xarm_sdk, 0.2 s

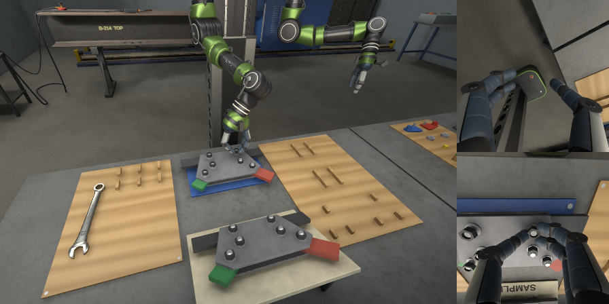R 521 -169 55, 7 5 -100, -9 99 4, 8, tips 0 -14 144, 12 15 146, -12 9 144. L 349 452 164, -1 0 -100, 83 -56 0, 55, tips 0 37 146, 12 -35 146, -12 -36 146. Base. Camera 1085 -386 537, -73 24 -63, 29 96 4
right.set_servo_cartesian([521.4, -168.7, 55.3, 177.6, 4.0, -174.8])
right.set_gripper_position(56)
right.move_thumb(0.0, -13.6, 144.1)
right.move_index(11.5, 14.5, 145.9)
right.move_middle(-11.5, 9.3, 144.0)
left.set_servo_cartesian([349.2, 451.7, 164.2, -179.7, 0.2, 55.6])
left.set_gripper_position(371)
left.move_thumb(0.0, 36.6, 145.7)
left.move_index(11.5, -35.0, 146.2)
left.move_middle(-11.5, -36.2, 146.4)
base.move(0.0, 0.0, 0.0)

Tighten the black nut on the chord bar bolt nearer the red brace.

right.set_servo_cartesian([520.3, -168.3, 56.7, 176.0, 2.9, -210.9])
right.set_gripper_position(0)
right.move_thumb(0.0, 6.9, 134.0)
right.move_index(11.5, -2.1, 139.2)
right.move_middle(-11.5, 0.7, 140.2)
left.set_servo_cartesian([349.3, 452.1, 164.0, -179.8, 0.2, 55.6])
left.set_gripper_position(374)
left.move_index(11.5, -35.3, 146.2)
left.move_middle(-11.5, -36.3, 146.4)
base.move(0.1, 0.1, 0.0)
